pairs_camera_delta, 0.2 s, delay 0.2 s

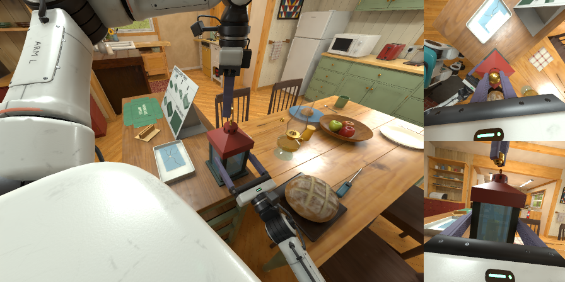R 75 54 528, -43 -71 55, 90 -29 33, 112. L 47 -96 434, 0 75 66, 16 -65 74, 31. Base. Head 45 41. Camera 500, 0 -75 -66

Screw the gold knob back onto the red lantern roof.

R: position x=+0 y=+0 z=+0 rotation rx=+0.0 ry=+0.1 rz=+0.0 grip=-7 | L: position x=+14 y=+10 z=+2 rotation rx=+0.0 ry=+0.2 rz=-0.2 grip=-30 | base forward=+0 left=+0 turn_left=+0.0 | head pan=-0.1 tilt=+0.0
